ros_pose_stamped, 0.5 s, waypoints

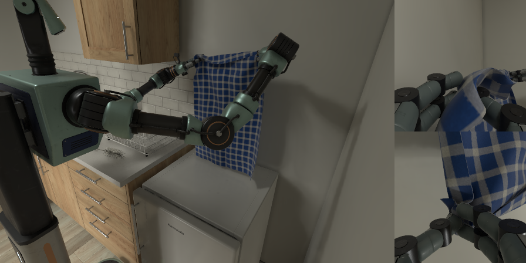R 665 -491 615, 88 45 -18, -45 89 0, 0, tips 0 -7 146, 12 4 148, -12 4 147. L 727 -142 585, 35 -83 43, -91 -40 -4, 0, tips 0 6 147, 12 -6 147, -12 -6 148. Camera -232 -759 683, 76 50 -41, 56 -83 2
right_pose: {position: {x: 0.6655, y: -0.4914, z: 0.6148}, orientation: {x: -0.178, y: 0.748, z: 0.150, w: 0.622}}
right_gripper: {position: 0.0000}
right_thumb: {thumb_x: 0.0000, thumb_y: -0.0066, thumb_z: 0.1458}
right_index: {index_x: 0.0115, index_y: 0.0041, index_z: 0.1478}
right_middle: {middle_x: -0.0115, middle_y: 0.0035, middle_z: 0.1466}
left_pose: {position: {x: 0.7273, y: -0.1424, z: 0.5847}, orientation: {x: 0.437, y: -0.305, z: 0.715, w: 0.453}}
left_gripper: {position: 0.0000}
left_thumb: {thumb_x: 0.0000, thumb_y: 0.0062, thumb_z: 0.1469}
left_index: {index_x: 0.0115, index_y: -0.0056, index_z: 0.1472}
left_middle: {middle_x: -0.0115, middle_y: -0.0061, middle_z: 0.1476}

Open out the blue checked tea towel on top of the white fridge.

right_pose: {position: {x: 0.7092, y: -0.4899, z: 0.6527}, orientation: {x: -0.129, y: 0.694, z: 0.159, w: 0.690}}
right_thumb: {thumb_x: 0.0000, thumb_y: 0.0170, thumb_z: 0.1320}
right_index: {index_x: 0.0115, index_y: -0.0167, index_z: 0.1365}
right_middle: {middle_x: -0.0115, middle_y: -0.0150, middle_z: 0.1370}
left_pose: {position: {x: 0.7702, y: -0.1380, z: 0.6214}, orientation: {x: 0.465, y: -0.224, z: 0.750, w: 0.412}}
left_gripper: {position: 0.0001}
left_thumb: {thumb_x: 0.0000, thumb_y: -0.0211, thumb_z: 0.1305}
left_index: {index_x: 0.0115, index_y: 0.0148, index_z: 0.1364}
left_middle: {middle_x: -0.0115, middle_y: 0.0145, middle_z: 0.1370}
